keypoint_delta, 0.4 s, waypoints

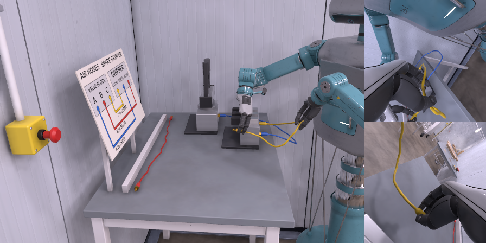R 213 528 1247, -22 98 3, -10 1 -100, 10, tips 15 35 124, 22 59 125, 4 60 125. L 419 483 1161, -43 90 7, -18 -1 -98, 24, tips 16 -28 124, 21 -68 125, 4 -67 125. Base. Camera 1520, -2 36 93, 100 5 0

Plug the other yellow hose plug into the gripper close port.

R550448520467492484472492503t502516494i498490496m500495498 L453451435477486486468486496t499502501i500500500m500500500 B500500500
